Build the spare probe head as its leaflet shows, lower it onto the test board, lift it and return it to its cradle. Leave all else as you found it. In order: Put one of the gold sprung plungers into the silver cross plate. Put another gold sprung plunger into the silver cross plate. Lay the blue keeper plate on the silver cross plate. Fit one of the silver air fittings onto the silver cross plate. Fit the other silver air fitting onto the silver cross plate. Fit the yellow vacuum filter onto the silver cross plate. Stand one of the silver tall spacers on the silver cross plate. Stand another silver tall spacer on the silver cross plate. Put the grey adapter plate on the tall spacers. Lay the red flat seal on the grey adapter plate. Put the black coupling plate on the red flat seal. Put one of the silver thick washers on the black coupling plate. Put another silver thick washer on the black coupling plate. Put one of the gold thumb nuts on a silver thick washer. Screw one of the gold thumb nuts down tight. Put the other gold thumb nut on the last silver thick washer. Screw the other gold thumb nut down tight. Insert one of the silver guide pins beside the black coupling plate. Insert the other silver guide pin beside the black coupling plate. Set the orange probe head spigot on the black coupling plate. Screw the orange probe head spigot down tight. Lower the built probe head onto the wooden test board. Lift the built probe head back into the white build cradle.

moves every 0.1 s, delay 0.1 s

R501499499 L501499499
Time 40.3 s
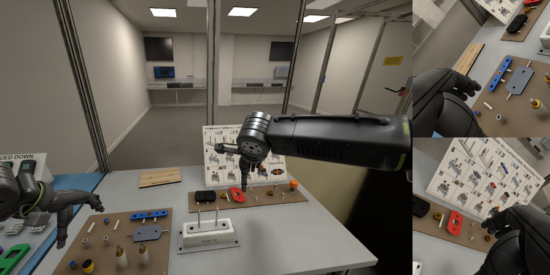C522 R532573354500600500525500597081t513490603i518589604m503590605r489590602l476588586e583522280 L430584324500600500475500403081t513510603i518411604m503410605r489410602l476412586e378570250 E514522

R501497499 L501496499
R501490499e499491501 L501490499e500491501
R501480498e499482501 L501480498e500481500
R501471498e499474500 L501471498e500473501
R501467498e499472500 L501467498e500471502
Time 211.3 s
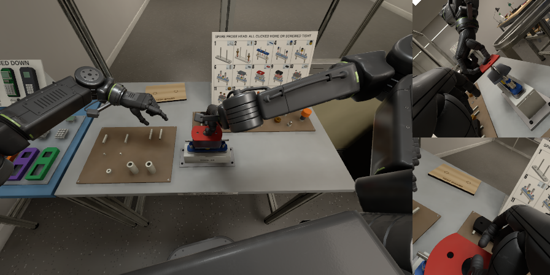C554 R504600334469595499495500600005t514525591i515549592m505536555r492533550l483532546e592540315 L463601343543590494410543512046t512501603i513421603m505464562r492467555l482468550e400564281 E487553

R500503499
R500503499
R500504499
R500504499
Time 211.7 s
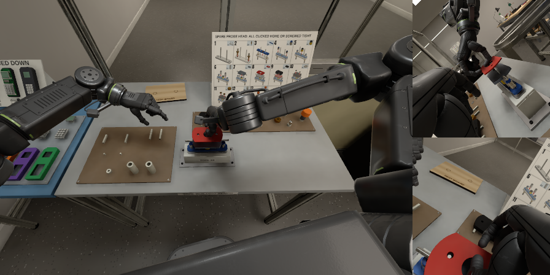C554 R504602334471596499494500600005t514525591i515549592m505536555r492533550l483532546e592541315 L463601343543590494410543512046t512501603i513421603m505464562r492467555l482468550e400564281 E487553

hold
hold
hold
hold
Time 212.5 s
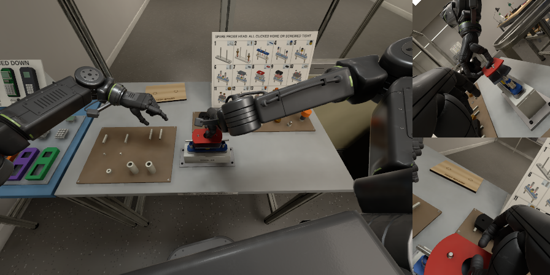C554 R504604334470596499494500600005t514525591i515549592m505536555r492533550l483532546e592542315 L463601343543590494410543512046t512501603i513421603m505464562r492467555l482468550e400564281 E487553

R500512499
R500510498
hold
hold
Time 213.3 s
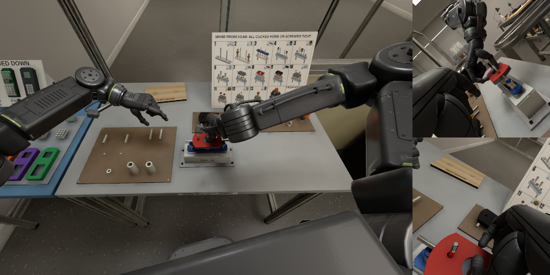C554 R504609334470596499494500600005t514525591i515549592m505536555r492533550l483532546e591544316 L463602343543590494411543512046t512501603i513421603m505464562r492467555l482468550e400565281 E487553

Rt500499500i500501500
Rt500498500i500502500
Rt500497500i500503500
Rt500496500i500504500
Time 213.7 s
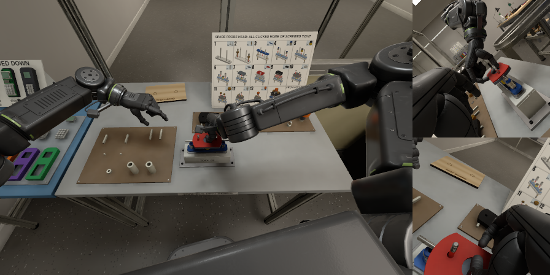C554 R504609334470596498494500600006t514525591i515550592m505536555r492533550l483532546e591544316 L463602343543590494411543512046t512501603i513421603m505464562r492467555l482468550e400564281 E487553

Rt499495500i499507499m500500503r500500502l500500501
Rt499495500m500500505
Rt500498500m500500505r500501504l500501503
Rm500500505
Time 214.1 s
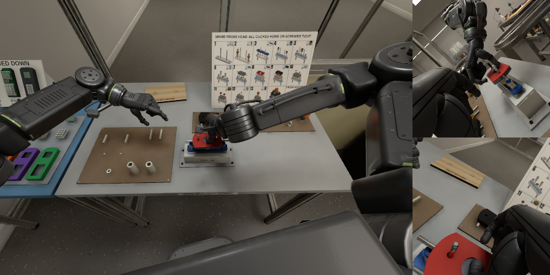C554 R504609334470596499494500600014t514520590i514557591m505536557r492533551l482532546e591544316 L463602343543590494411543512046t512501603i513421603m505464562r492467555l482468550e400564281 E487553

R500497499r500501503l500500502
R500491499r500500502l500500502
R501483499t500501500
R501475499t500502500
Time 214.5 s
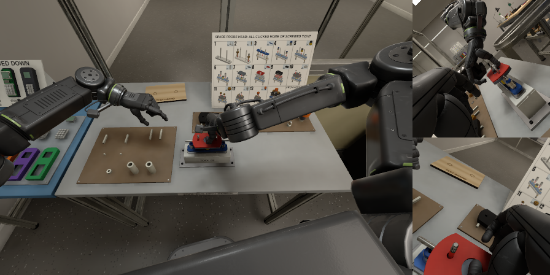C554 R504608334470596499494500600015t514519591i514558591m505536562r492534554l482533549e591544316 L463602342543590494411543512046t512501603i513421603m505464562r492467555l482468550e400564281 E487553

R500472499
R500473499
R500480499
hold
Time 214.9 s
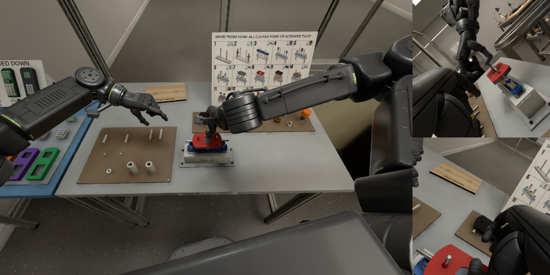C554 R504600334470596499494499600014t514521591i514558591m505536562r492534555l482533550e592540315 L463601343543590494411543512046t512501603i513421603m505464562r492467555l482468550e400565281 E487553

hold
hold
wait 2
Rt500498503i499503505
Rt500490511i498512512
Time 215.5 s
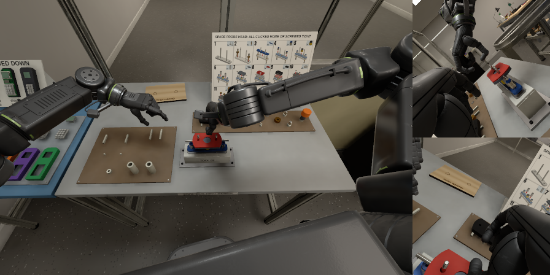C554 R504597334470596499494500600014t514521591i514558591m505536562r492534555l482533550e593539314 L463602343543590494411543512046t512501603i513421603m505464562r492467555l482468550e400565281 E487553

Rt500478514i499524513
Rt500473510i500524508
Rt499478503i501518501
hold
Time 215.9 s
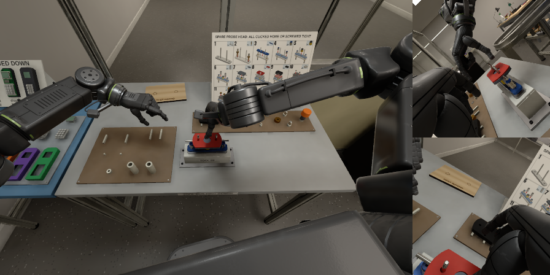C554 R504598334470596499494500600050t514498605i513584605m505536562r492534555l482533550e593539314 L463602343543590494411543512046t512501603i513421603m505464562r492467555l482468550e400564281 E487553

Rt499495499
hold
R500499500t499502501i500498501
R500499504500501499500t500506501i500492501e497495501
R501500509500501497500i500490501
R501501518500502495500t500505500i500494500
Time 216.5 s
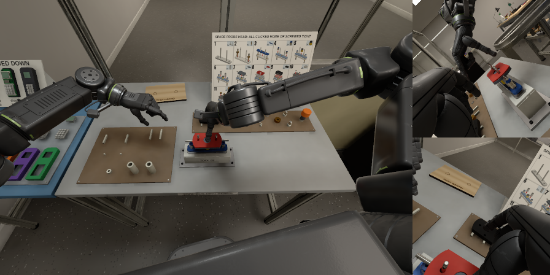C554 R504597334471596499494500600056t513492604i513586605m505536562r492534555l482533550e593538314 L463602343543590494410543512046t512501603i513421603m505464562r492467555l482468550e400564281 E487553

R501502526500503493500t500505500i500497500
R501505535501504492500t500509501i500492501l500500499
R502509543501504491500t500503500i500499500l501500500
R503515550501504491500l500500501e480501510
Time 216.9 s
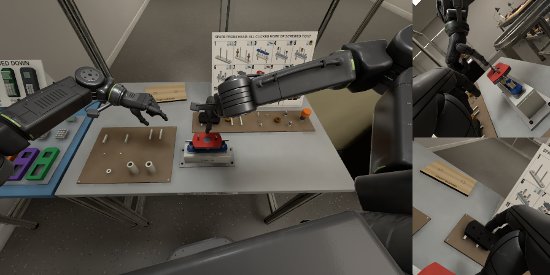C554 R505598342477597499497500600045t513499605i513577605m505536562r492534555l482533550e589537316 L463601343542590494410543512046t512501603i513421603m505464562r492467555l482468550e400564281 E487553

R504521556500504491500l500500501
R504528556500505491500
R504534553500505491500
R503537543501505491500
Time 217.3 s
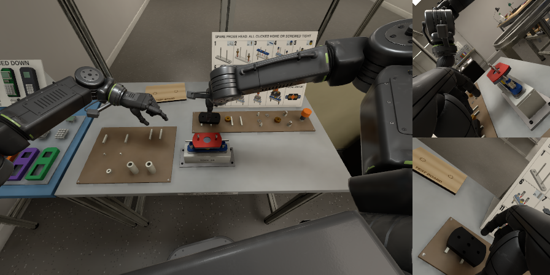C554 R506604359487599499501501600044t513501604i513578605m505536562r492534555l482533551e583538319 L463601342542590494410543512046t512501603i513421603m505464562r492467555l482468550e400564281 E487553

R502539533501504491500e469518512
R501536520501503493500
R500531511501503494500
R500523504
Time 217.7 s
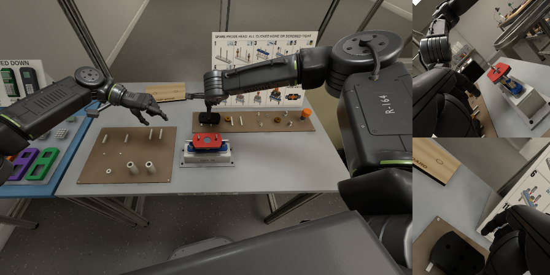C554 R507617371497600499506501600044t513500604i513578605m505536562r492534555l482533551e573544323 L463601342542590494410543512046t512501603i513421603m505464562r492467555l482468550e400564281 E487553

R501516501
R501509499
hold
hold
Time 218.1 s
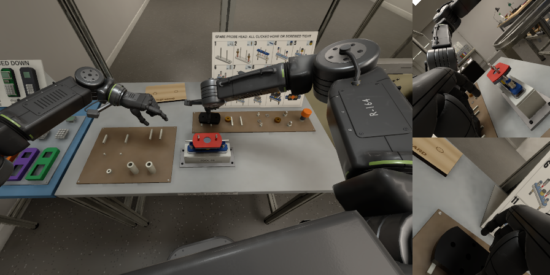C554 R507623373500600500508500600044t513500604i513578605m505536562r492534555l482533551e570547324 L463601342543590494410543512046t512501603i513421603m505464562r492467555l482468550e400564281 E487553

hold
hold
R501503500
R501507501
R501512501
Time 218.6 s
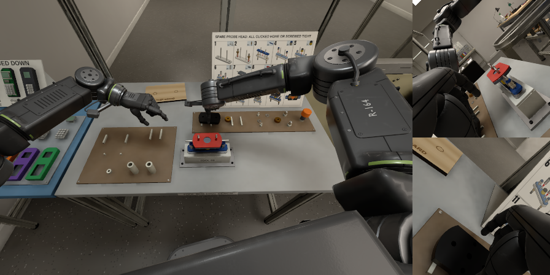C554 R507624373500600500508500600044t513500604i513578605m505536562r492534555l482533551e570548324 L463601342543590494411543512046t512501603i513421603m505464562r492467555l482468550e400564281 E487553

R501514500
R501514500
R501511499
hold
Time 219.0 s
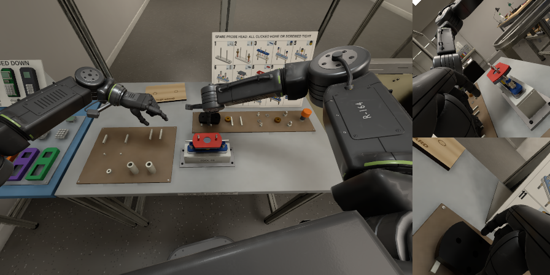C554 R507628373500600500508500600044t513500604i513578605m505536562r492534555l482533551e570550324 L463601342543590494411543512046t512501603i513421603m505464562r492467555l482468550e400564281 E487553

hold
R500500499
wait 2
Rt500506500i500494500
hold
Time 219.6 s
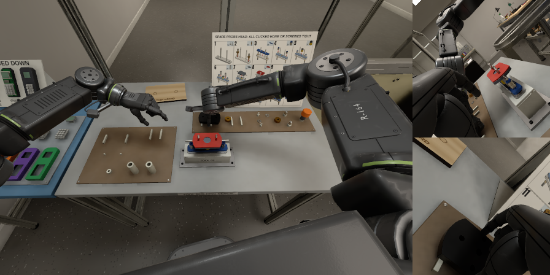C554 R507630373500600500508500600044t513500604i513578605m505536562r492534555l482533551e569551324 L463601342543590494411543512046t512501603i513421603m505464562r492467555l482468550e400564281 E487553

Ri500494500
Rt500504500i500494500
Rt500504500i500499500
Rt499500500i500498500
Rt500511500i500487500m500500499r500500499l500500499
Rt501522498i502475497m500500498r500500497l500500498
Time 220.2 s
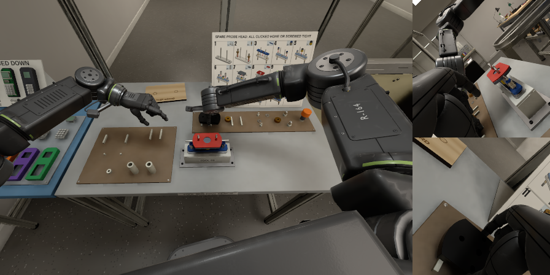C554 R507630373500600500508500600035t512506604i513572605m505536562r492534555l482533550e569551324 L463601342543590494411543512046t512501603i513421603m505464562r492467555l482468550e400564281 E487553

Rt503531494i503469493m500500497l501500498
Rm500500497l501500498
Rt503532493i503470492m500500497r500500498l501500498
Rm500500497r500500498
Rr500500498l500500498
Rt502531493m500500497r500500498l500500498
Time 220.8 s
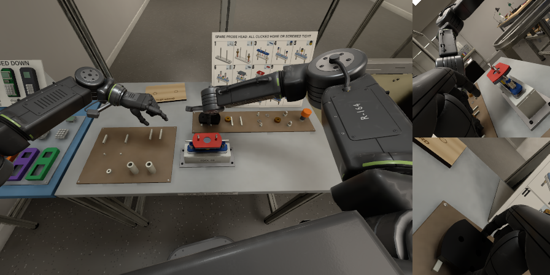C554 R507630373500600500508500600033t513508605i513570605m506536557r492534551l483533547e569551324 L463601342543590494411543512046t512501603i513421603m505464562r492467555l482468550e400564281 E487553

hold
Rm500500498r499500498l500500498
Rm500500498l501499500
hold
Rr500501499
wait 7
R500495499
R500489499
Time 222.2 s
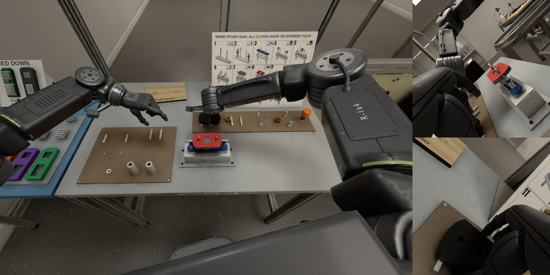C554 R507630373500600500508500600033t513507605i513570605m506536553r492534548l483532545e569551324 L463601342543590494411543512046t512501603i513421603m505464562r492467555l482468550e400564281 E487553

R500479497e502485499
R501470494500499499500
R500461487500498499500
R499455479500497500500
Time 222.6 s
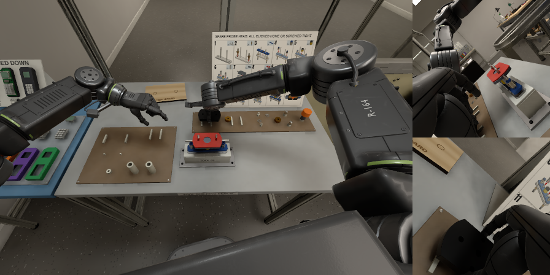C554 R507623372500600500507500600033t513507605i514570605m506536553r492534548l483532545e570548324 L463601342543590494411543512046t512501603i513421603m505464562r492467555l482468550e400564281 E487553

R498451467500497500500
R498449458500497500500e515468491
R497449449500497500500e509459489
R496452444499497500500e503452487
